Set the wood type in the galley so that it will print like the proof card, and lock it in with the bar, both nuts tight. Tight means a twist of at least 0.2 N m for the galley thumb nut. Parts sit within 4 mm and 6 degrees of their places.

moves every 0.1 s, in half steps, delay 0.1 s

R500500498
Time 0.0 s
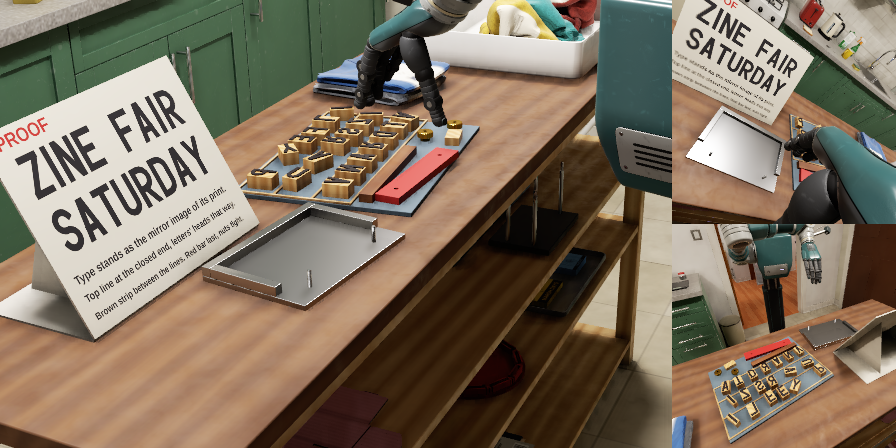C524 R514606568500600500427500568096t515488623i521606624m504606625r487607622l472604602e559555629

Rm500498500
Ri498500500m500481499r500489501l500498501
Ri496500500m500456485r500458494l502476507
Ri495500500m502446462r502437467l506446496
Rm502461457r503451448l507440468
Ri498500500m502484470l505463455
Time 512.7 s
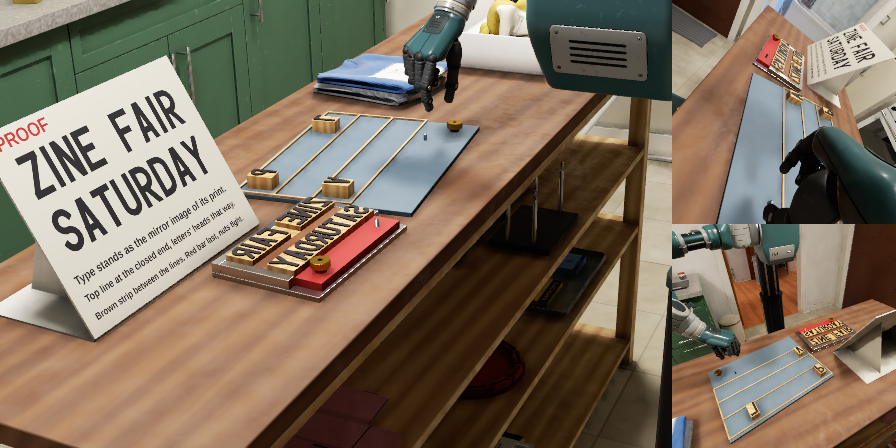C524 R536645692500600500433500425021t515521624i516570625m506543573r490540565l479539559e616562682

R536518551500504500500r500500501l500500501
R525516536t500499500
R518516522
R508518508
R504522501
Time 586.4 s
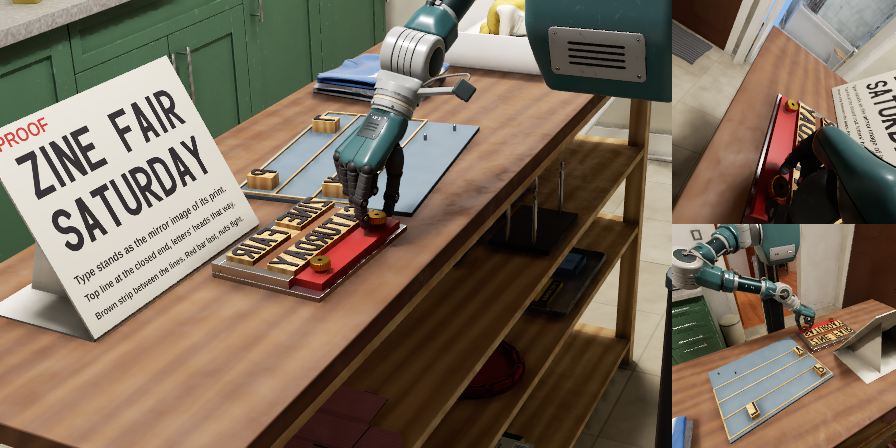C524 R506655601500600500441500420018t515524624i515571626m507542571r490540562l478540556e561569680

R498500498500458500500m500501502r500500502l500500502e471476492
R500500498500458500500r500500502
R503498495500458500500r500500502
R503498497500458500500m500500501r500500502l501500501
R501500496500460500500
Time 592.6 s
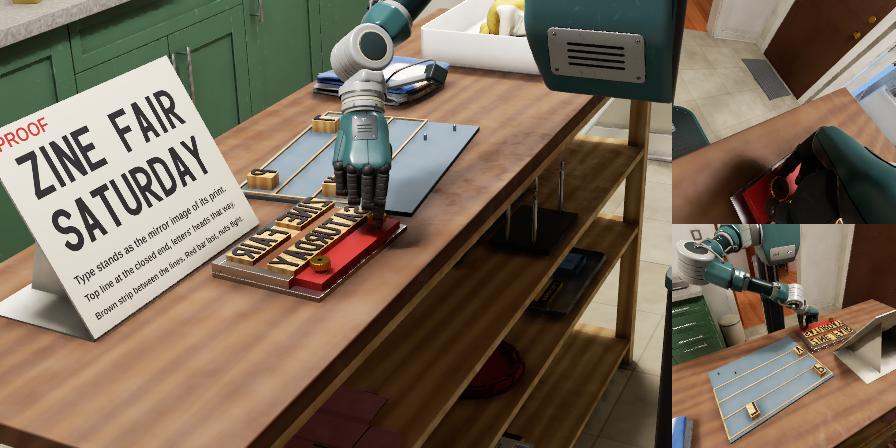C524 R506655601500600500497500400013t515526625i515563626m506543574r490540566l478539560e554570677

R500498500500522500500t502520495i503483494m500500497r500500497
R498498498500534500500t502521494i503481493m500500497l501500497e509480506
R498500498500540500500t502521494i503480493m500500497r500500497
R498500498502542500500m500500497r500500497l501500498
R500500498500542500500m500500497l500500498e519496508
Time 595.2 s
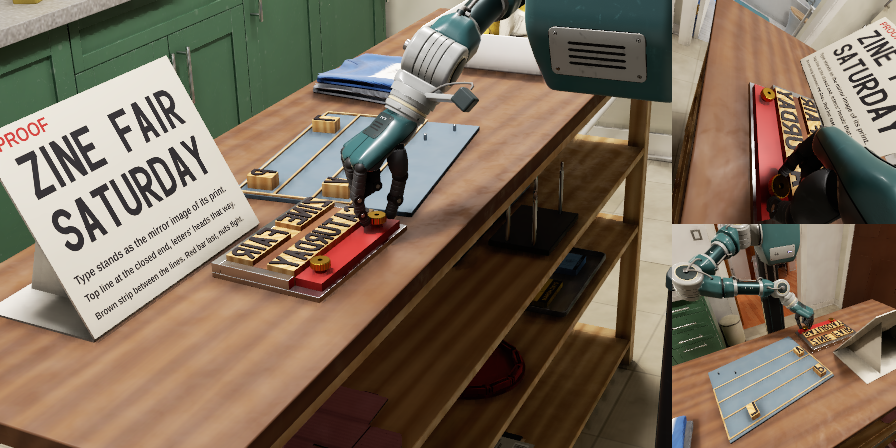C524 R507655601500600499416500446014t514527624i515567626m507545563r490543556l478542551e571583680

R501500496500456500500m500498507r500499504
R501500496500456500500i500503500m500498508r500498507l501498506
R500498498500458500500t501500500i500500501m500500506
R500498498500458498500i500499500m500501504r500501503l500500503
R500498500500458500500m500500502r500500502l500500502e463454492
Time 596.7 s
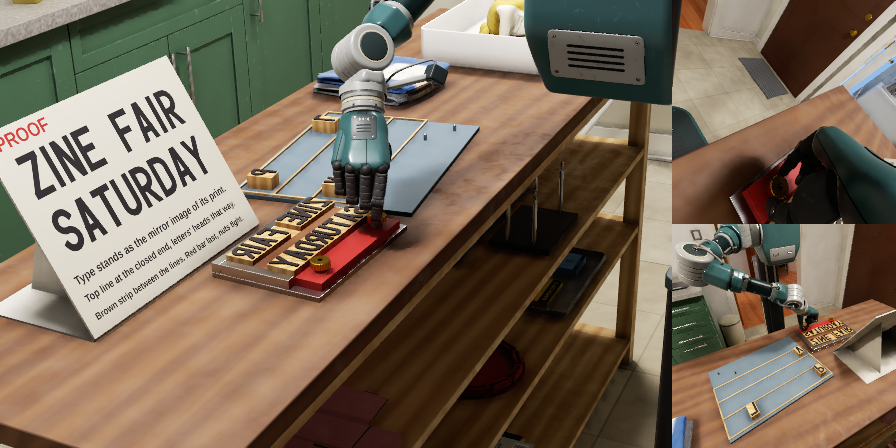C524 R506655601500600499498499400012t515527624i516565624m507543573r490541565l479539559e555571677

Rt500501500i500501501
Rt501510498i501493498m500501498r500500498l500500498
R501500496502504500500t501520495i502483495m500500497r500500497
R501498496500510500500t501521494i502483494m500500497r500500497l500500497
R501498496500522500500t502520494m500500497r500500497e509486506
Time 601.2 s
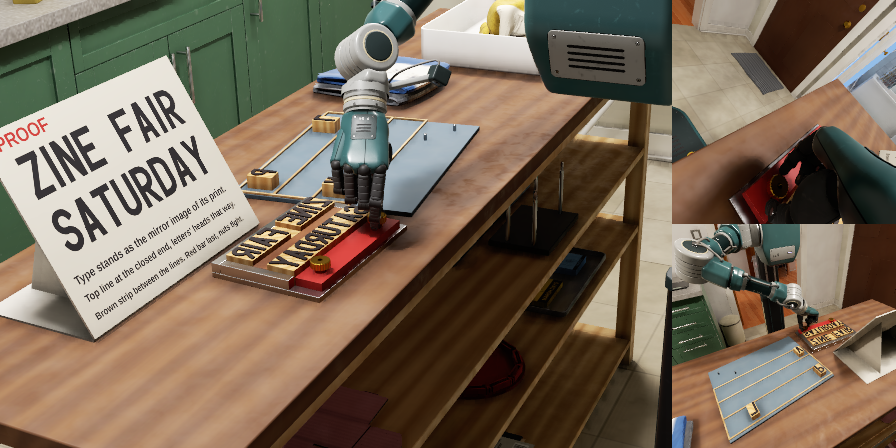C524 R505655601500600500494500400015t515526624i515568625m506544574r490540566l479539559e554570677

R503500497500492500500t500504500i500496500
R503500497500496500500t500499500
Ri500496500
R500500498500502500500i500496500
R500500498500506500500i500499500
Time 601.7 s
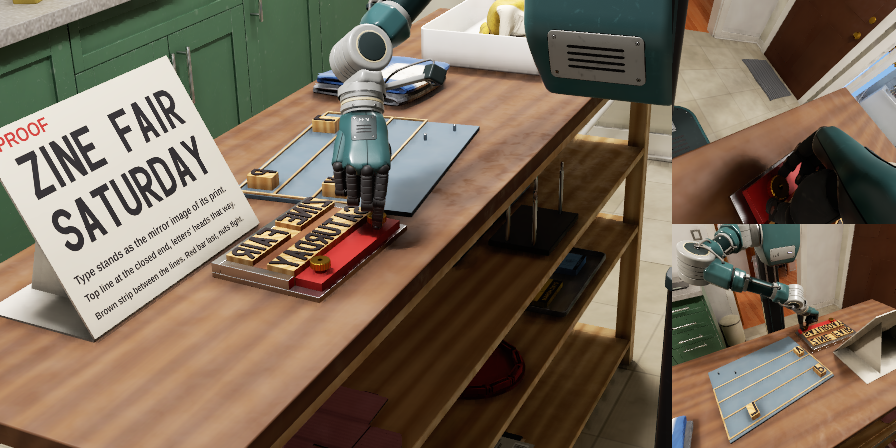C524 R506655601500600500498500400014t515525624i515564626m506544574r490540566l479539560e554570677

R500500498500512500500t501508499i501493498m500500499r500500499l500500499
R500498498500522500500t501516496i502486495m500500497r500500497l500500497
R500498498500534500500t502520494i503482493l501500497e511480506
R500498498500540500500m500500497r500500497
R500498498502542500500t503519495i503481494m500500497r500500497l501501498
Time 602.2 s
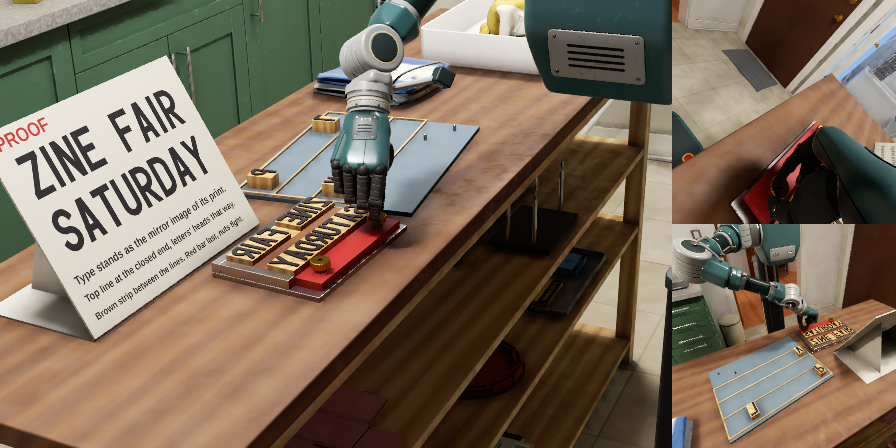C524 R506655601500600499476499403010t514528624i516563625m506544571r490540563l479539557e556567678

R503498497502542500500m500500497l500500498e517492508
R503498497500542500500i502481493m500500497r500500497l500500498
R503500497500544500500m500500497l500500498e536530512
R503500497500542500500m500500497r500501497l500501498
R502500498500542500500
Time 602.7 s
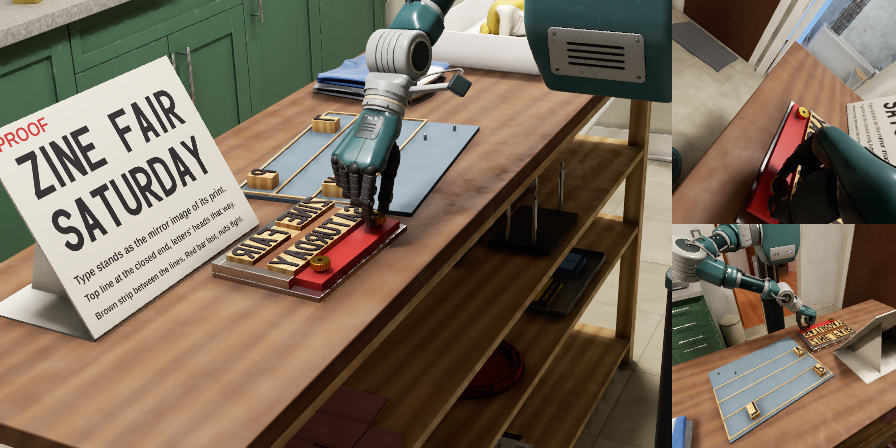C524 R506655601500600500443500418010t514528624i515562625m507544566r490540559l479540553e562570680

R502500498500542500500t504519494m500500497r500501498l500501498
R502500498502544500500
R502500498502544500500
R503500497500542500500m500501499r500501499l500501499
R503500497500538500500
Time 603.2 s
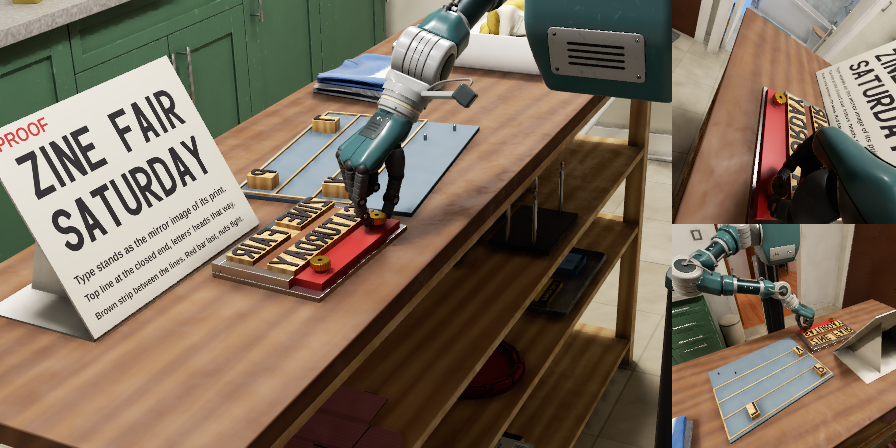C524 R506655601500600499418500443010t514529624i515563625m507544563r490541557l478541551e571583680

R503500497500528500500
R501500496500518500500r499501499
hold
R501498496502504498500
hold
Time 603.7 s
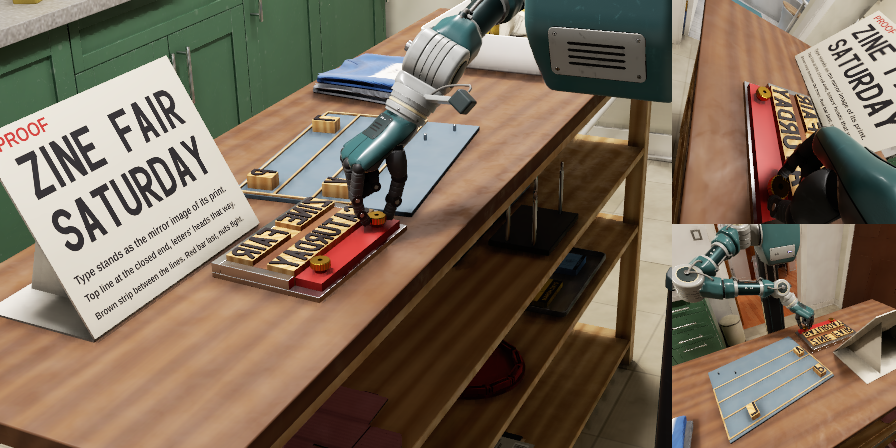C524 R506655601500600499410500456010t514529624i515563625m507545563r490542556l478542551e572587679

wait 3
R503500497t502514496i502486495
Rt501505499i501495499
R502500498500494500500t500499500i500501500
R502500498500488500500i500501500
R502500498500476500500t500498500i500501500e492470508
R500500498500466500500t500497500i500501500
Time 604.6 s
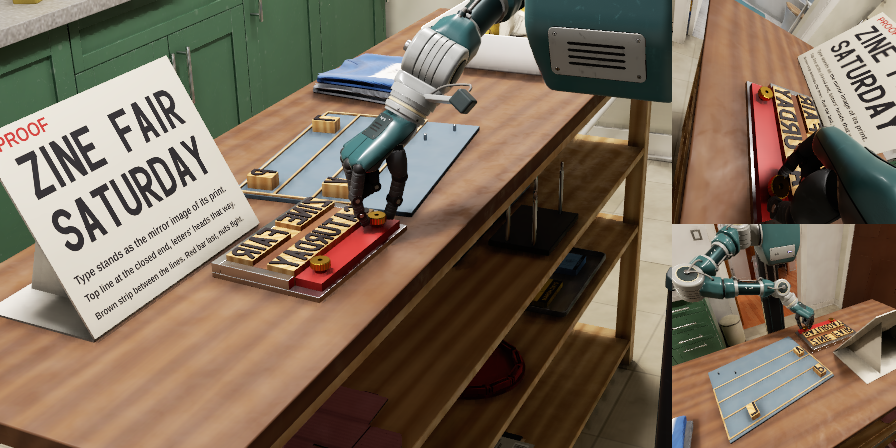C524 R506655601500600500413500451013t514527624i515566625m507545563r490542556l478542551e571585680

R498498498500458500500t500496500i500503500
R501498496500458500500
R501498496500458500500m500500501r500500501l500500501
R503498497500458500500t501500500i500501500m500499505r500500503l501498503
R500498498500458500500m500499506r500499504l501497504
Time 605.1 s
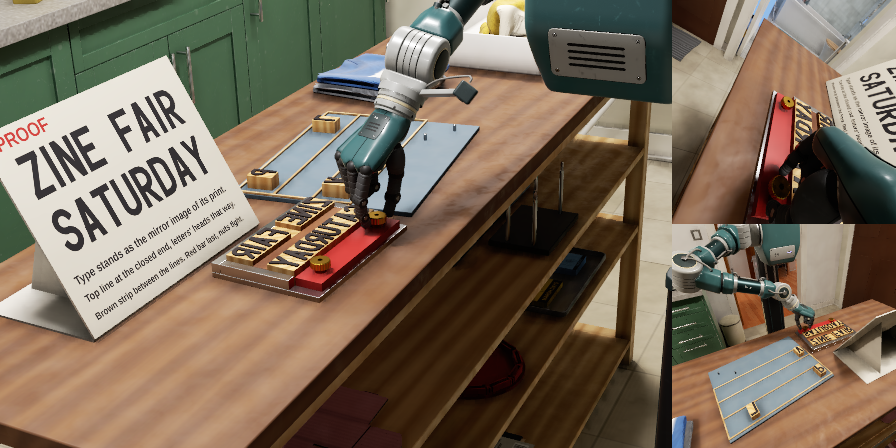C524 R506655601500600500435500424019t514523624i515569626m507545563r490542557l478542551e564573680

R500500498500458500500i500501500m500500506r500498506l500499504
R498500498500458500500m500500502r500500504l500499503e467470491
R500500498500458500500m500500502r500500503
R501498496500458498500m500500502r500500502l500500502
R501498494500458500500r500500502l501500502
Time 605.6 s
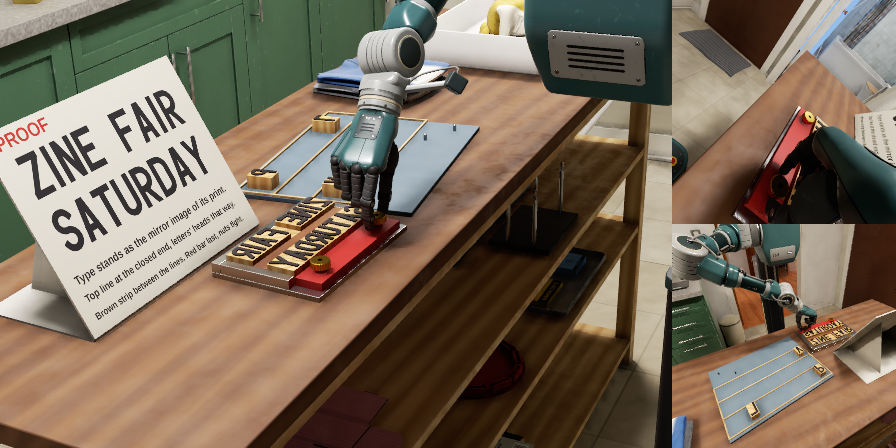C524 R506655601500600500466500406018t515524624i515570626m507544570r490541563l478539557e557566678

R501500494500458500500m499500502r500500502
R503502497500462500500t500502500i500497500m499500503r500499502l501500502
R503500497500472500500t501504500i501494499r500499501l500500501
R503500495500484500500t500501500i500497500m500500502
R503498497500492500500t500504500i500495500
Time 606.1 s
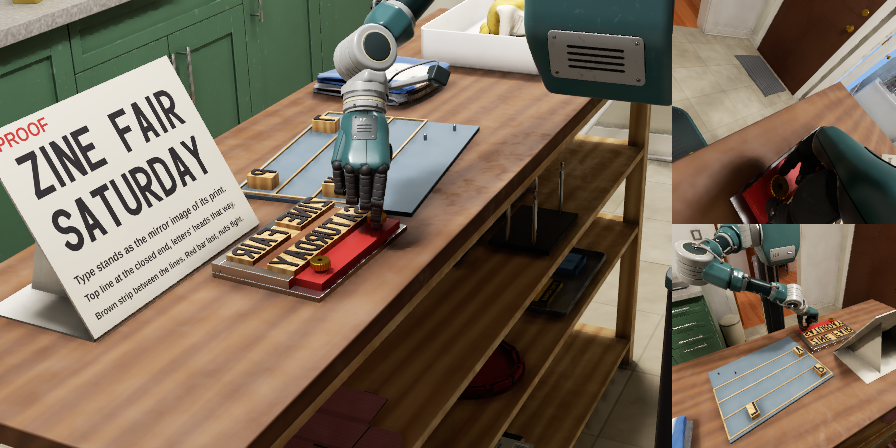C524 R506655601500600500496500400014t515526624i516567625m506544574r490540566l479539559e554571677

Rt500499500
R500500498i500495500
R501500496500502500500t500501500i500498500
R501500496500506500500t501509499i501492498m500500499r500500499
R500500498500510500500t501516496i502486495m500500497r500500497l500500497
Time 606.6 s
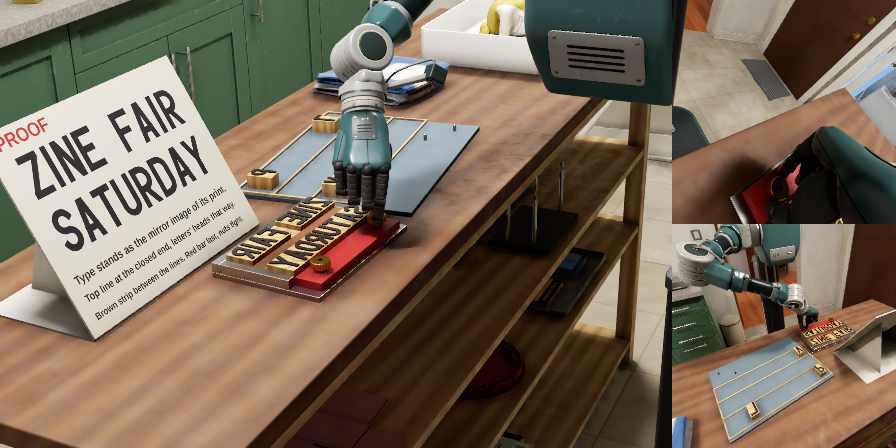C524 R506655601500600499497499400013t515525624i515563626m506544574r490540566l479539559e555571677

R500500498502522500500t502521494i503481493l501500497
R500500498502534500500m500500497r500500497
R500498498500542500500t502520494i503480493m500500497r500500497l501501498e511476506
R500498498500542500500m500500497l500500498
R500500498500542500500t503520494m500500497r500500497l500500498
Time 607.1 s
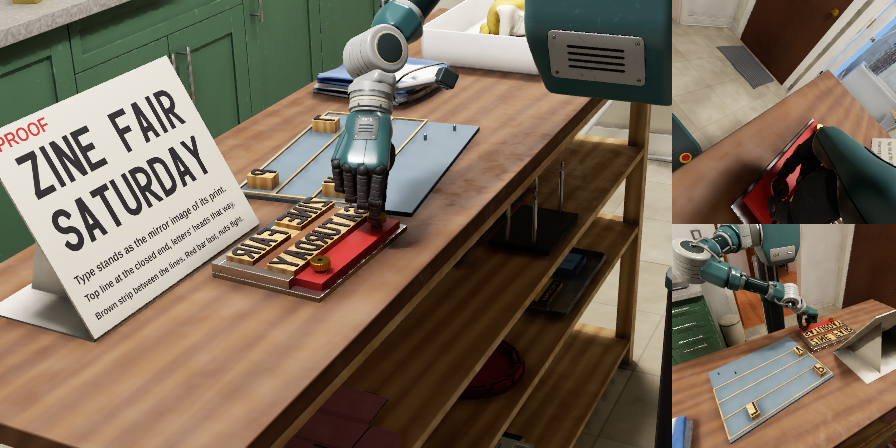C524 R506655601500600500473500404010t514528624i515562625m506544570r490540561l479540555e556566678

R500500498500542500500m500500497r500501497l500500498
R500498498500542500500
R502500498500542500500i503481493m500500497r500501498l500501498
R500500498500544500500
R500500498502544500500m500500497r500501498
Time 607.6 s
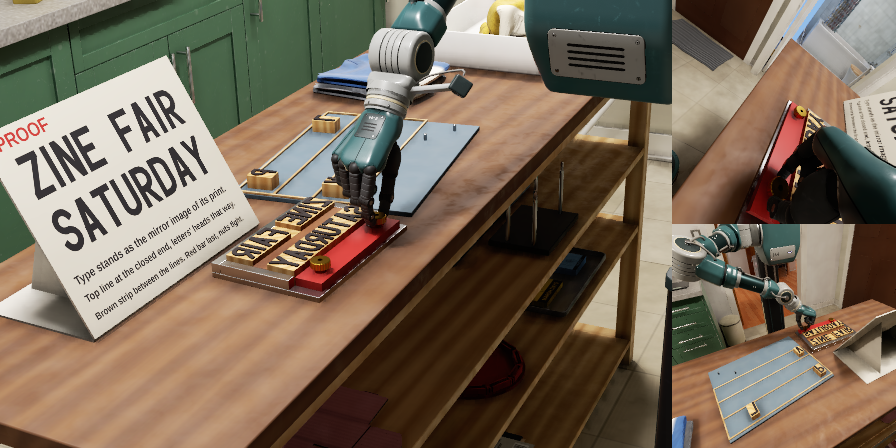C524 R506655601500600499441499420010t514528624i515562625m506544565r490541558l479540552e563571680

R502500498502542500500
R502500498500542500500m500501498r500501499l500501499
R502500498500540500500
R502498498500538500500
R502498498502530498500
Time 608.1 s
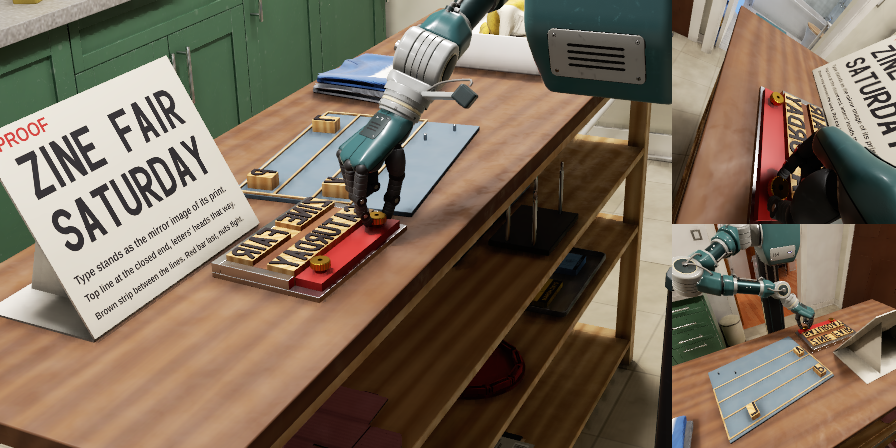C524 R506655601500600499416499446011t514528624i515562626m506545562r490542556l478541551e571584680

R500498498502520498500
hold
R502498498500502500500
hold
hold
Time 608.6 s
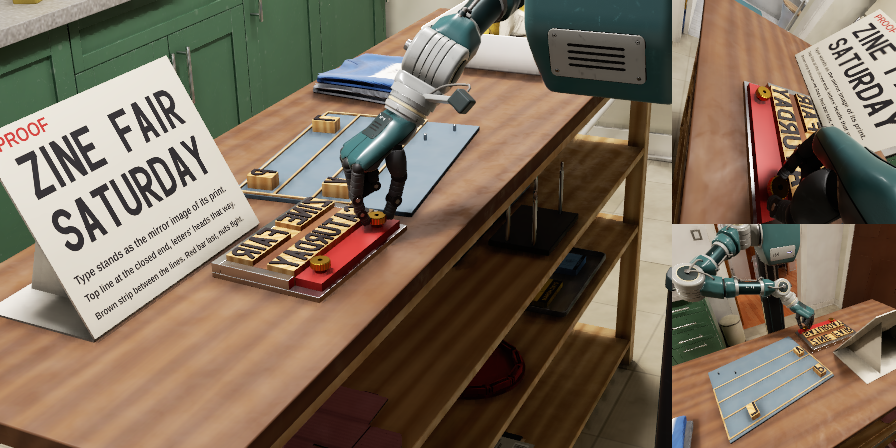C524 R506655601500600499410500456011t515528624i515563626m506545562r490542556l478541551e572586679

Rt502514496i503485495r500501499
R501500496t501505499i501495499r500501500
R501500496500496500500t500499500i500501500r500499500
R501500496500488500500t500499500i499501500r500499500
R502500498500476500500t500499500i499502500
R500500498502464500500t500498500i500502500e484458509
R500500498500458500500t500495500i500506500m500500502r500500502l500499501
